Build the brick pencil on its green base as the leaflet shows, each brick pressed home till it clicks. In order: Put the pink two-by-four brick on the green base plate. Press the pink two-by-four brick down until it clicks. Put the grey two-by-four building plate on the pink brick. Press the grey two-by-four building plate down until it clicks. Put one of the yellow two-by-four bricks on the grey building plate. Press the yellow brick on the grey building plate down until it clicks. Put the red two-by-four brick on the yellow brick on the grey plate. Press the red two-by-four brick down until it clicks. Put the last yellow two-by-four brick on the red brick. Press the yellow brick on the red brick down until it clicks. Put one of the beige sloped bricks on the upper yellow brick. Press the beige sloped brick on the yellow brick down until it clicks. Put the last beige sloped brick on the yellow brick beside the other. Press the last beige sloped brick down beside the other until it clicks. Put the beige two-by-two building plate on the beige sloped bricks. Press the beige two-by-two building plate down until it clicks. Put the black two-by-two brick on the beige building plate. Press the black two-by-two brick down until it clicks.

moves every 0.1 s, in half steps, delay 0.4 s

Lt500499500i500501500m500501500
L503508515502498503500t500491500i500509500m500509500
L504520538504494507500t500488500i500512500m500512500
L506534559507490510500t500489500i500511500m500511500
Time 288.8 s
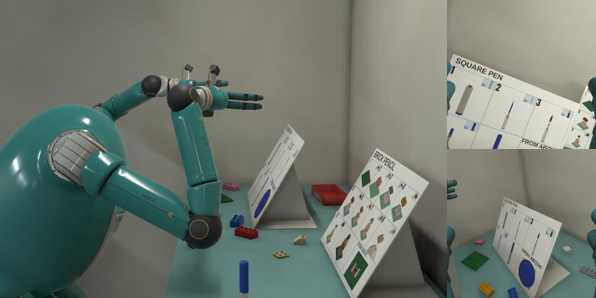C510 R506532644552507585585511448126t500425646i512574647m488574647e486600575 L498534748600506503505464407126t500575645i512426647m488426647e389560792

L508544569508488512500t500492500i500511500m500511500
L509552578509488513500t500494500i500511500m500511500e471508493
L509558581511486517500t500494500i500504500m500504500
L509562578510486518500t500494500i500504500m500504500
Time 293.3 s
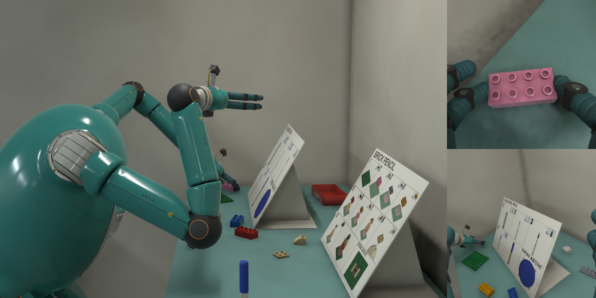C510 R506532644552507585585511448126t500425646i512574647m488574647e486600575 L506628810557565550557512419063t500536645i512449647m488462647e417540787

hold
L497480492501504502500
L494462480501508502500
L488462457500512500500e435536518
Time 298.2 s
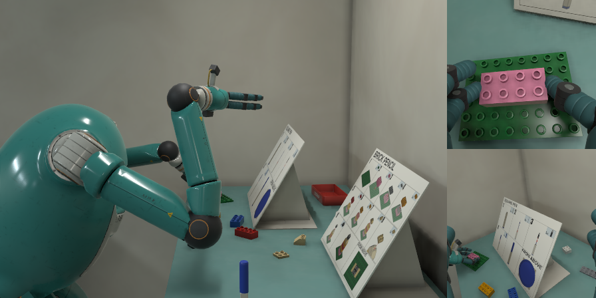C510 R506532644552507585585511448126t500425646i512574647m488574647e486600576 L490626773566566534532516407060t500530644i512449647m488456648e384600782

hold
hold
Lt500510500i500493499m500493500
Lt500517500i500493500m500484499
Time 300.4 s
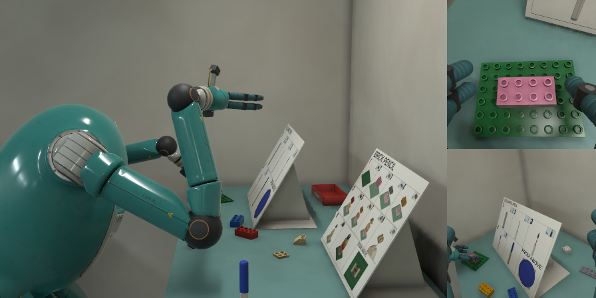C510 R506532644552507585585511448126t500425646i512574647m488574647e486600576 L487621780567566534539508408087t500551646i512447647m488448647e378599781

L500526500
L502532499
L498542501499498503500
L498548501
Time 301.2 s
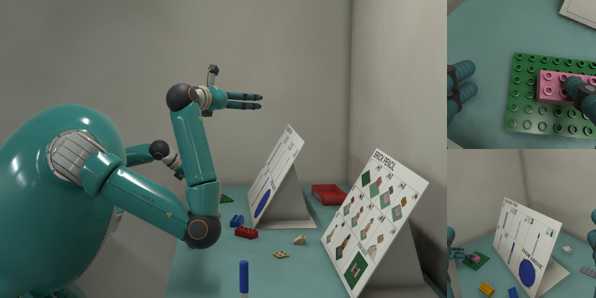C510 R505532643552507585585511448126t500425646i512574647m488574647e486600576 L483626786570563533545496411084t500550645i512449647m488449647e369603775

L500486500t500504501
hold
Lt500499500
hold
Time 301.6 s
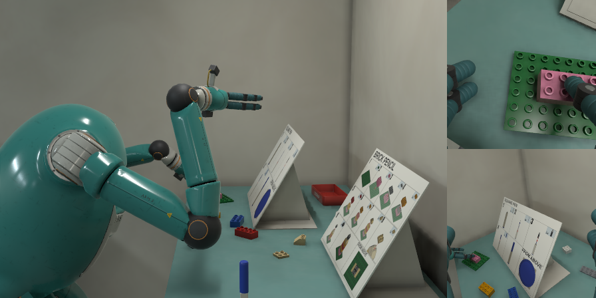C510 R506532644552507585585511448126t500425646i512574647m488574647e486600576 L483625787568566533546497411087t500553646i512449647m488449647e370602776

hold
Lt500502501i500497501m500497501
Lt500510501i500489501m500489501
Lt500516501i500482501m500487501
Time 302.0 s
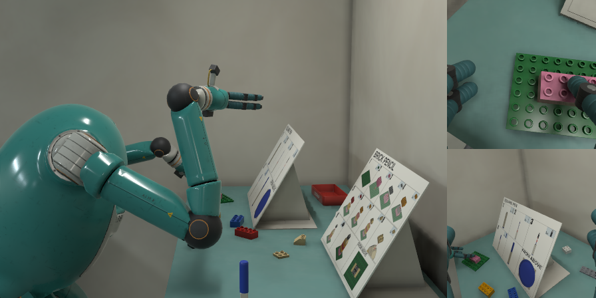C510 R506532644552507585585511448126t500425646i512574647m488574647e486600576 L483624787567566534546500411087t500553646i512449647m488449647e371601777

Lt500518499i500483499m500486500
Lt500513498i500489498m500488499
Lt500506499i500495499m500492499
hold
hold
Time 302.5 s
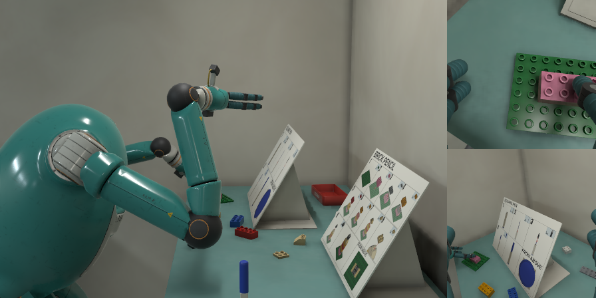C510 R506532644552507585585511448126t500425646i512574647m488574647e486600576 L483624787567566534546500411114t500566647i512434648m488437648e371601777

L492476503499500503500t500496500i500505500m500504500
L481456508499500506500t500488500i500512500m500512500
L456458517498498511500i500512500m500512500
L431470527495494518500t500490499i500511499m500511499
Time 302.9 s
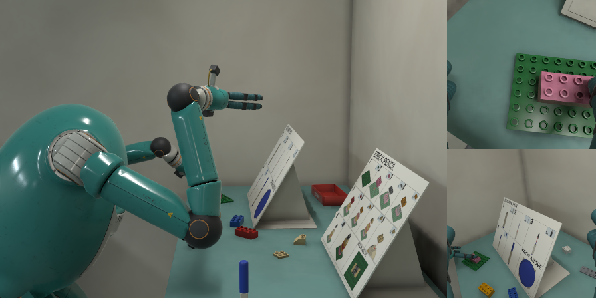C510 R506532644552507585585511448126t500425646i512574647m488574647e486600576 L483624787567566534546500411126t500575646i512426646m488426647e371601777

L416478530495492521500t500493500i500511500m500511500
L411482529493490522500t500494500i500512500m500511500
L407486527490486524500t500494500i500512500m500512500
L407488524488482525500t500493499i500512496m500512496
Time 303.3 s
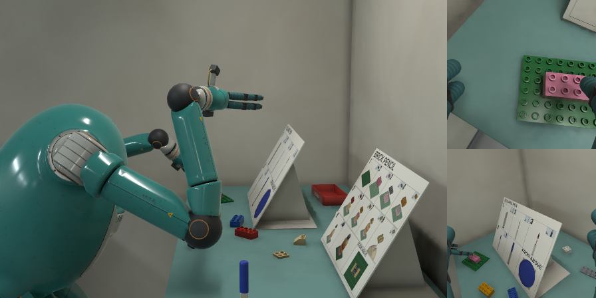C510 R506532644552507585585511448126t500425646i512574647m488574647e486600576 L476616789562571534547501412108t500564646i512438647m488439647e366593779

L411488519487478523500t500492500i500512491m500512492
L419488511486476522500t500492500i500514485m500514485e474476491
L426490504486474522500t500491497i500511488m500511488e484484494
L434490499486474519500t500491493i500503493m500503493e488482496
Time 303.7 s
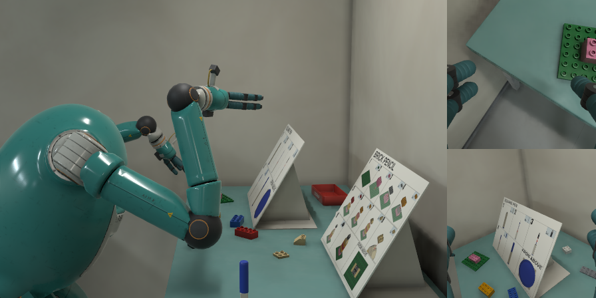C510 R506532644552507585585511448126t500425646i512574647m488574647e486600576 L455613795546582534554504416085t500555646i512453646m488453646e356585776

L445490494486472514500t500491490i500502498m500502498e489478498
L452492486485470513500t500487487e488462501
L459490482486470512500t500489496i500505499m500502499e487450502
L467490479487468509500t500502502i500501500e488444501
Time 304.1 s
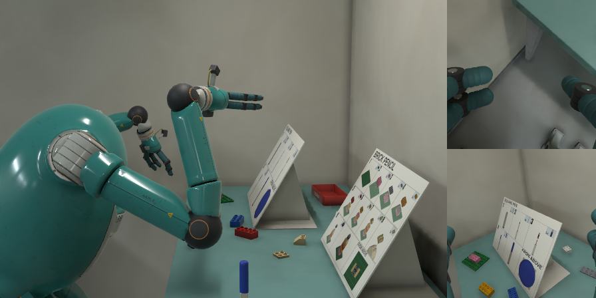C510 R506532644552507585585511448126t500425646i512574647m488574647e486600576 L436610797525592530569505428056t500543643i512470631m488469632e351581774

L473490475487468506500t500502499e490444499
L478492474487470506500t500500495
L489494483492482503500t500496494
Lt500497498i500503499m500503499
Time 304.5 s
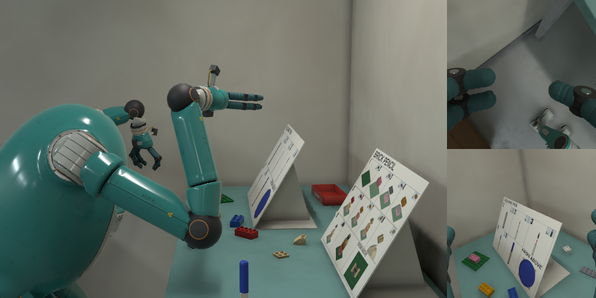C510 R506532644552507585585511448126t500425646i512574647m488574647e486600576 L427608794513596525582504443042t500531634i512472630m488470631e348571774

Lt500493499i500507498m500507498
L500500500t500498499i500500499m500501500
Lt500501500i500497501m500497501
B501498498
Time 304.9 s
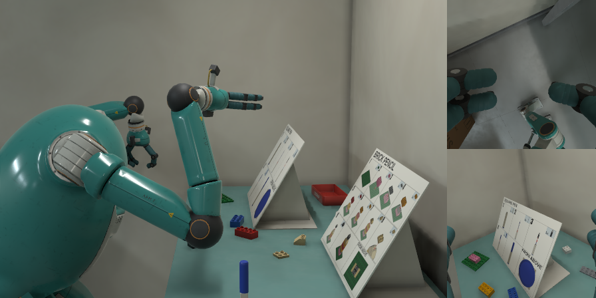C510 R506532644552507585585511448126t500425646i512574647m488574647e487600576 L423607789506598520591503458043t500531630i512471631m488471630e347567774

B503496495
B505493492
B508489489
B510486486
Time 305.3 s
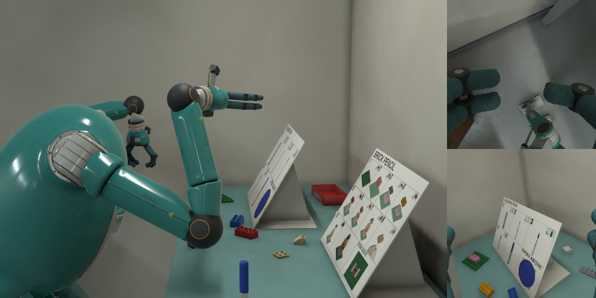C510 R506532644552507585585511448126t500425646i512574647m488574647e487600575 L423607789506598520590503458039t500529629i512472630m488472630e348567774

B511483483
B513480480
B515477477
B517475474
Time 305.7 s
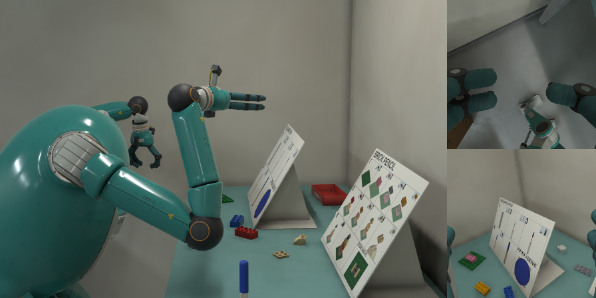C510 R509532635555507584583511445126t500425646i512574647m488574647e488600568 L431607784507598520589503454042t500530630i512471631m488471630e355567771

B518472471
B519470469
B521468468
B522466466
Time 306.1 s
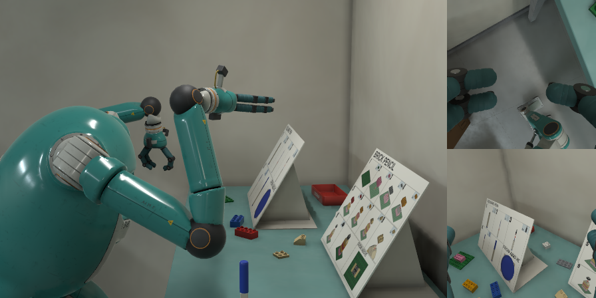C510 R514532621559507580579511440126t500425646i512574647m488574647e489600552 L445607773508598519586503449042t500530630i512471631m488471630e371567764

B523465464
B524463462
B525462461
B525461460
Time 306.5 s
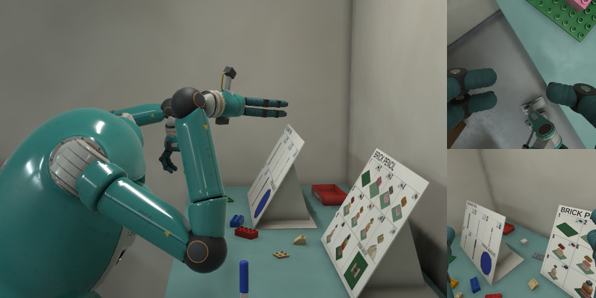C510 R520532596567507574573511433126t500425646i512574647m488574647e489600530 L466607755509598518581503441042t500530630i512471631m488471630e392567752

B526460459
B526460459
B526460459
B525460460
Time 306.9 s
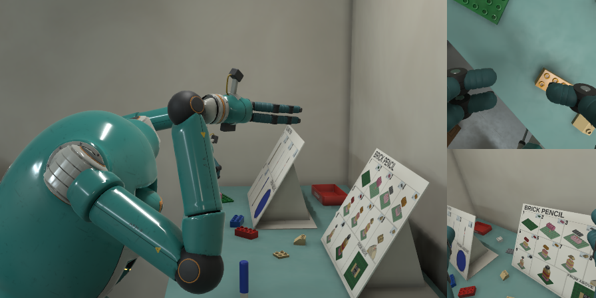C510 R525532566575507566565511425126t500425646i512574647m488574647e485600503 L489607730511598517574503432042t500530630i512471631m488471630e415567735

B525460460
B525461460
B525462461
B524463463
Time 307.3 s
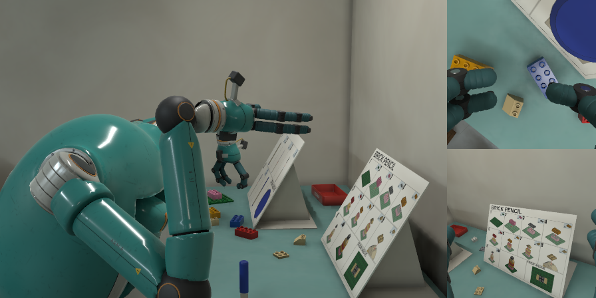C510 R526532532583507556555511417126t500425646i512574647m488574647e479600476 L511607699513598516565504424042t500530630i512471631m488471630e438567715

B523465464
B522467466
B520468468
B519470470
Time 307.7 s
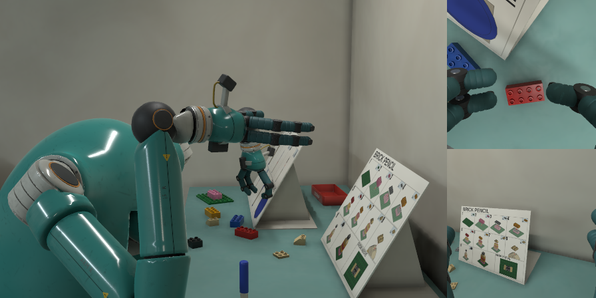C510 R522532497589507545544511411126t500425646i512574647m488574647e469600450 L530607665515598514554504416042t500530630i512471631m488471630e457567692

B518473472
B517476474
B515478477
B513480480
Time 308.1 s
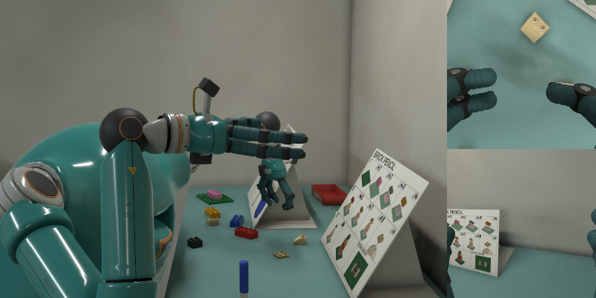C510 R517532474593507536536511407126t500425646i512574647m488574647e459600430 L539607640517598512546504411042t500530630i512471631m488471630e471567672

B511483483
B509486486
B507490489
B505493492
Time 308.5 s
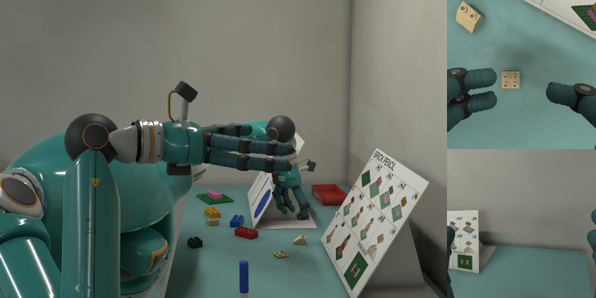C510 R511532455595507529529511405126t500425646i512574647m488574647e450600416 L546607619517598511539504408042t500530630i512471631m488471630e480567657

B503496496
hold
hold
L504502531500496500500
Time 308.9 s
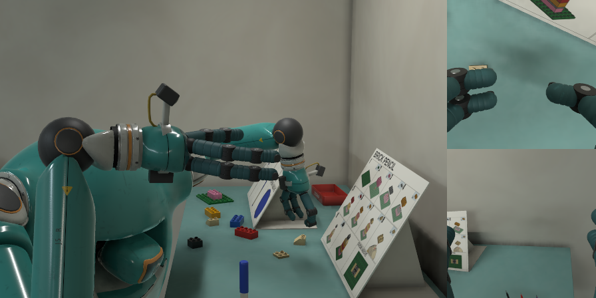C510 R507532445597507525524511404126t500425646i512574647m488574647e445600410 L549607607518598510535503406042t500530630i512471631m488471630e484567649

L510502561500490500500
L513502580500484500500
L517504593500480500500
L520504598500478500500
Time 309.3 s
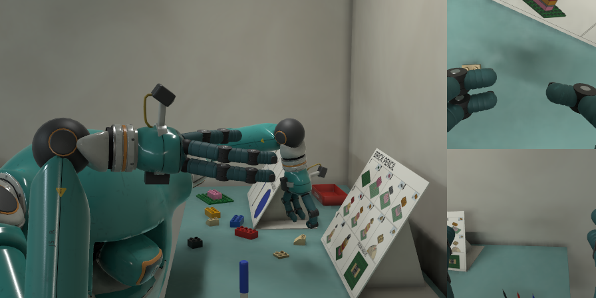C510 R507532444597507525524511404126t500425646i512574647m488574647e445600409 L549607609518598511536503407042t500530630i512471631m488471630e482567649

L523502603502476499500
L526502603502472499500
L529502601502468499500
L533502591500464500500
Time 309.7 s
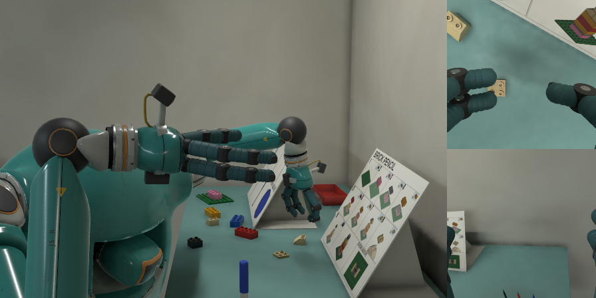C510 R506532444597507525524511404126t500425646i512574647m488574647e445600409 L552608626516598512547503412042t500530630i512471631m488471630e476568649

L535500580500462500500
L536500568500462500500
L535502556499464498500
L535502544499464498500
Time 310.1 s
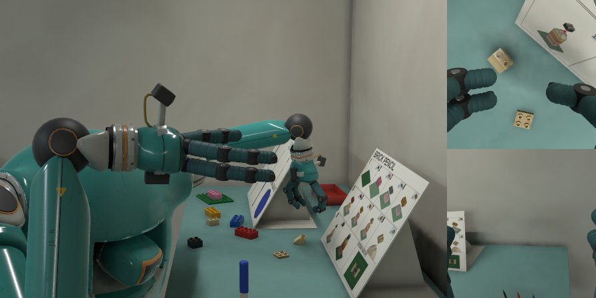C510 R506532444597507525524511404126t500425646i512574647m488574647e445600409 L558608648513598515565503424042t500530630i512471631m488471630e479567649

L535502537498464501500
L535504530497464502500
L534506525496464501500
L532508519497464499500
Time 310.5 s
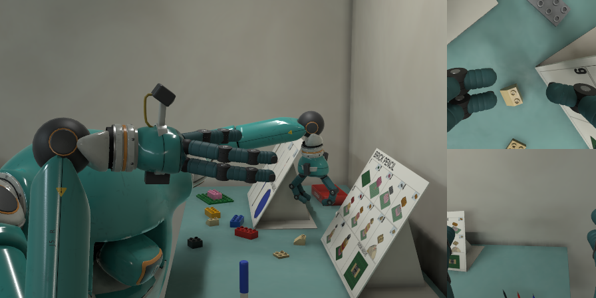C510 R506532444597507525524511404126t500425646i512574647m488574647e445600409 L566609663508598516586501448042t500530630i512471631m488471630e488565648

L531510518494464499500e546506486
L529512514494464499500
L529516512494464499500
L529518512493464500500
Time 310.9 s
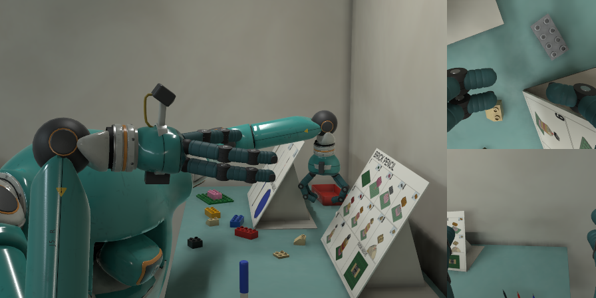C510 R507532444597507525524511404126t500425646i512574647m488574647e445600409 L572610668503599514596501471042t500530630i512471631m488471630e499564646

L528522513492464498500
L527530511491464497500
L523538513491466497500
L518544512492476498500
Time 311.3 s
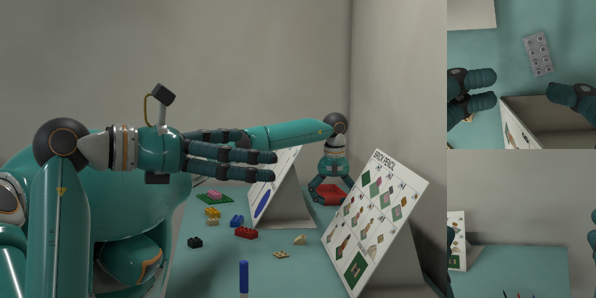C510 R506532444597507525524511404126t500425646i512574647m488574647e445600409 L579613671499600508600500501042t500530630i512471631m488471630e510564642

L511542509494486499500
L506526506499492498500
hold
hold
